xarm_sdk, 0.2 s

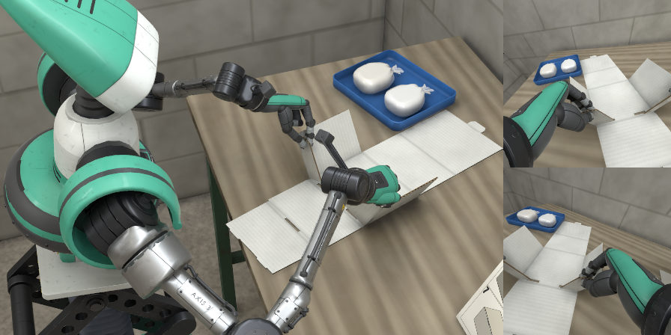R 530 -93 107, -3 46 -89, 98 17 6, 0, tips 13 41 124, 23 50 125, 6 55 125, -11 43 56, -22 41 51. L 470 105 104, 24 -41 -88, -91 -41 -6, 0, tips 14 -38 123, 23 -49 124, 6 -51 125, -10 -42 56, -22 -42 51. Base. Camera 42 -1211 1253, 17 73 -66, 96 -27 -5
right.set_servo_cartesian([529.7, -92.6, 106.6, 176.3, -27.0, 101.5])
right.set_gripper_position(0)
right.move_thumb(13.4, 40.7, 123.5)
right.move_index(23.3, 49.6, 125.3)
right.move_middle(6.3, 54.5, 125.0)
right.move_ring(-10.5, 43.4, 55.7)
right.move_little(-22.1, 41.5, 51.0)
left.set_servo_cartesian([470.3, 105.4, 104.4, -176.3, -27.9, -67.3])
left.set_gripper_position(0)
left.move_thumb(13.7, -38.3, 123.1)
left.move_index(22.9, -48.6, 124.2)
left.move_middle(5.8, -51.1, 125.0)
left.move_ring(-10.0, -42.5, 56.2)
left.move_little(-21.8, -41.7, 51.3)
base.move(0.0, 0.0, 0.0)

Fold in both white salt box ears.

right.set_servo_cartesian([540.9, -91.4, 105.1, 180.2, -25.5, 83.5])
right.move_thumb(22.4, 79.2, 99.8)
right.move_index(17.6, 29.3, 114.6)
right.move_middle(4.6, 34.8, 112.9)
right.move_ring(-10.7, 43.7, 55.4)
right.move_little(-21.5, 41.0, 51.3)
left.set_servo_cartesian([479.2, 110.5, 102.8, -180.1, -25.8, -49.1])
left.set_gripper_position(5)
left.move_thumb(20.9, -75.8, 101.4)
left.move_index(18.3, -32.0, 115.3)
left.move_middle(4.2, -31.2, 112.4)
left.move_ring(-10.1, -42.7, 55.9)
left.move_little(-21.2, -40.8, 52.0)
base.move(-0.1, 0.0, 0.0)
